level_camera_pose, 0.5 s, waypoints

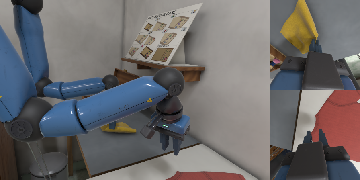R 128 283 446, 20 94 28, 81 1 -59, 28. L -88 375 746, 6 99 11, -30 12 -95, 3. Base. Camera 420, 2 24 97, 100 -6 0
R532571362520594528581501441028 L478594436506599511470512405003 B500500500

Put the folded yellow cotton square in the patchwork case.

R532571361 L477570447523596514472520406000
